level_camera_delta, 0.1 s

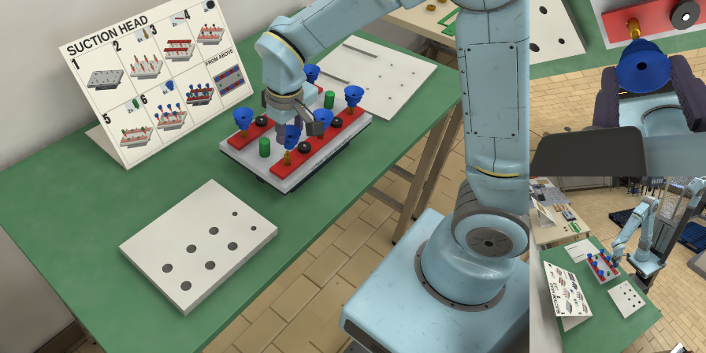R 35 587 652, 1 100 0, 69 0 72, 42. Base. Camera 769, 0 73 68, 100 0 0

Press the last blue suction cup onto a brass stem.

R499501500500500501490 B500500500
